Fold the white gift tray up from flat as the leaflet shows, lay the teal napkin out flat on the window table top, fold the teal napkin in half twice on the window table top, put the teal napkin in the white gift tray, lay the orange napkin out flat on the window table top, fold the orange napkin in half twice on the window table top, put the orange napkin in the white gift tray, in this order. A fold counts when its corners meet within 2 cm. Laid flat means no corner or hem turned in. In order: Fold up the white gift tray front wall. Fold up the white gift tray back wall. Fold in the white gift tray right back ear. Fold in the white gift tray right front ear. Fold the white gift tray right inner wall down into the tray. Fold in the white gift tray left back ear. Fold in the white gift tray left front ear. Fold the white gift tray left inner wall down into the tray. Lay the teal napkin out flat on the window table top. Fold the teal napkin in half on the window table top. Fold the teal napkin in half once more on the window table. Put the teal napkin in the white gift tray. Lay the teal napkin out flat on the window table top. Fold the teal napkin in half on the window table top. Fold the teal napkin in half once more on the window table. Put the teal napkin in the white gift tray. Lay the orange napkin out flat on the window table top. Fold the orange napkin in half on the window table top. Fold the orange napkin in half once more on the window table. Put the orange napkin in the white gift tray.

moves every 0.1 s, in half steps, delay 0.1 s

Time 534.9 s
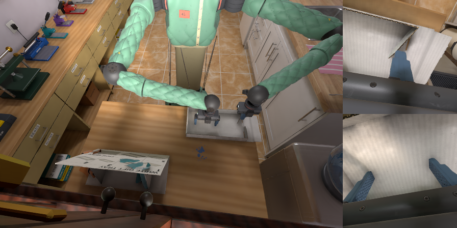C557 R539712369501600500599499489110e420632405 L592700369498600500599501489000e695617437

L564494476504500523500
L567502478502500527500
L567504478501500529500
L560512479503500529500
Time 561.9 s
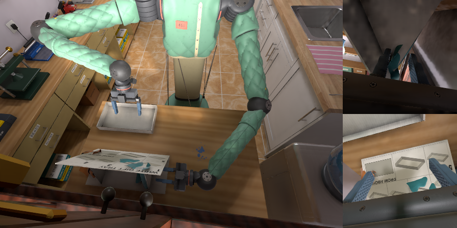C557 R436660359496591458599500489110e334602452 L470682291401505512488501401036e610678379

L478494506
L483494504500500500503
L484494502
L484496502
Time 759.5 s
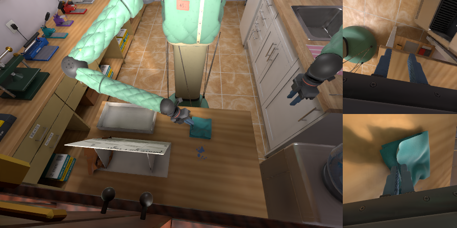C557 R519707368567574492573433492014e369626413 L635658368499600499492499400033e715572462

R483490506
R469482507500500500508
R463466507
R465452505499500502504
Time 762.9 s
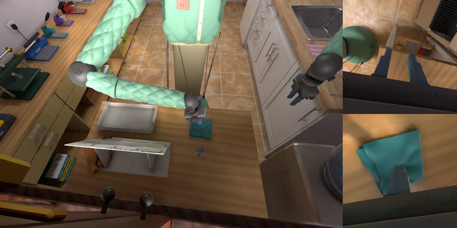C557 R531702365534594496593466486000e393617390 L635658368499600499492499400033e715572462

R509524504
R498514504
R490506504
R481502505
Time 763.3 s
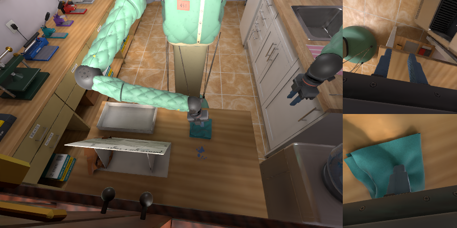C557 R534708365534594496593466486000e396621389 L635658368499600499492499400033e715572462

R476502505
R474500505
R476498505
R474498507
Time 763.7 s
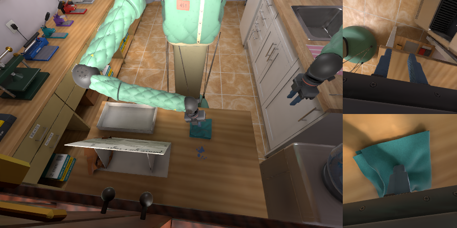C557 R530709365534594496593465486000e392621391 L635658368499600499492499400033e715572462

R474498507e487492506
R474498505
R473498502
R473498504
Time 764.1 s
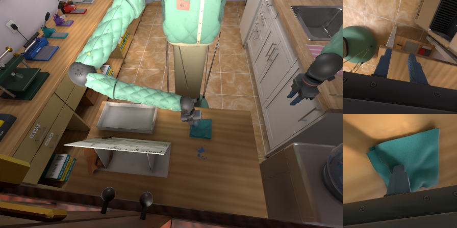C557 R525709366534594496593465486000e388619394 L635658368499600499492499400033e715572462

R474498505
R478498506
R479498504
R483498504
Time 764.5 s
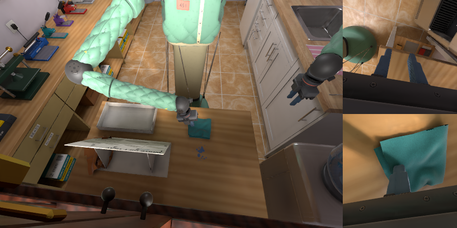C557 R519710367534594496593465486000e384619397 L635658368499600499492499400033e715572462

R485498505
R485494505
R483490504e494488500
R481480503
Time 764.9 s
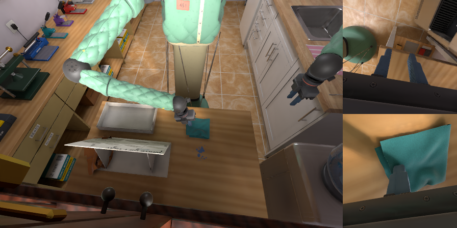C557 R516709367534594496593465486000e381618399 L635658368499600499492499400033e715572462

R483472504
R488466504
R492464503
R495470502
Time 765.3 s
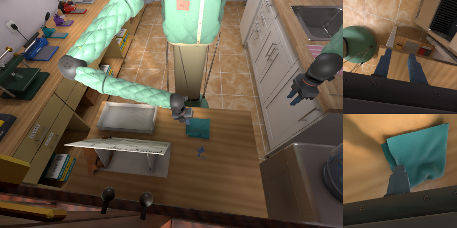C557 R513704368534594496593465486000e378614400 L635658368499600499492499400033e715572462

R497478503
hold
hold
hold
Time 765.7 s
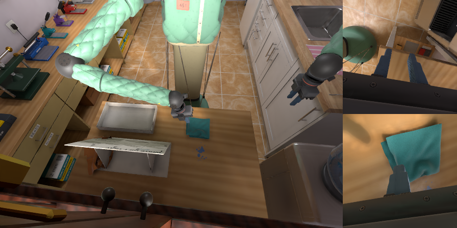C557 R512700368534594495593465486000e376612400 L635658368499600499492499400033e715572462

R498500504502500501514
R500502504501500503532
R503504503500500504500
R505504504500500506540
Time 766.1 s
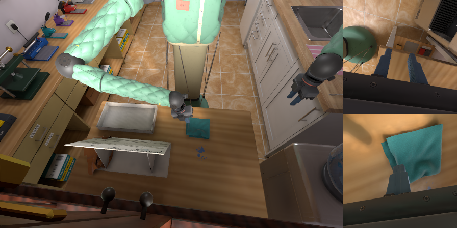C557 R513701368533594496593466486008e377612399 L635658368499600499492499400033e715572462

R505506504501500507524
R503508503501500507522e523498479
R503514503500500506500
R502520505500500504500
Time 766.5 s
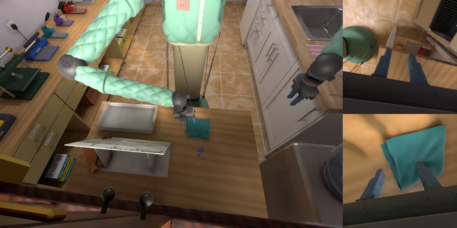C557 R514703368529596497595471486071e380612396 L635658368499600499492499400033e715572462

R498526504501500503500
R497530503
R497520503
R498504504
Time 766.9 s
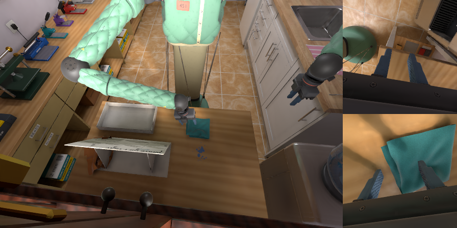C557 R514709368526596497595474485070e383615396 L635658368499600499492499400033e715572462

hold
hold
R504502502
R508500501
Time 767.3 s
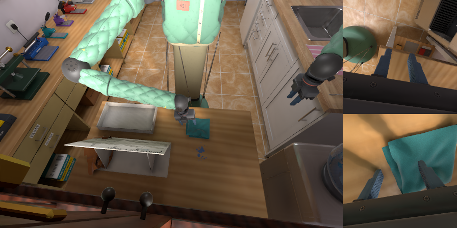C557 R514709369526597497596474486071e383615396 L635658368499600499492499400033e715572462

R514500502
R517500500
R517498500
R517498500e520502489
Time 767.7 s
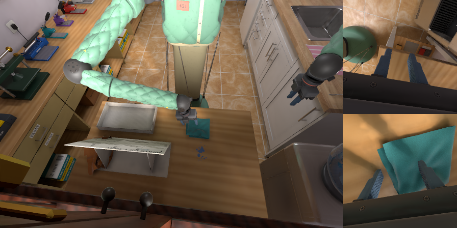C557 R516709368525597497596475485071e385616394 L635658368499600499492499400033e715572462

R517498500
R517498500
R513496501
R514498502
